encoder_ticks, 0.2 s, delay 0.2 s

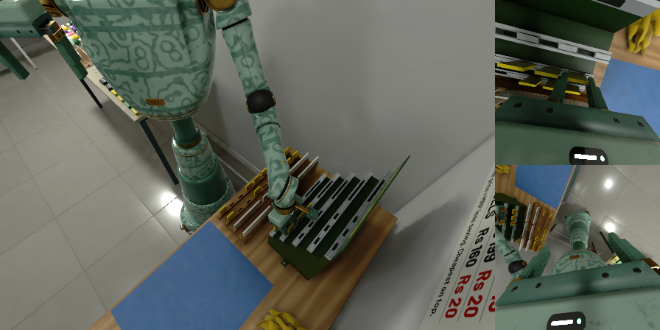R joints 122 25 -93 106 -96 112 -136, 342 -65 714, 0 0 -100, 0 -100 0, 110. L joints 20 19 2 63 34 -87 65, 459 441 218, 16 18 -97, 74 -67 0, 35. Torso joints 711. Base. Camera 728 337 959, -57 -4 -82, -3 100 -3
3436,2327,988,3253,957,3325,505,110,2272,2266,2069,2765,2435,1055,2788,35,711,0,0,2048

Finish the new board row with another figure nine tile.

3436,2327,988,3252,957,3325,504,110,2271,2265,2068,2765,2432,1057,2789,49,711,0,0,2048
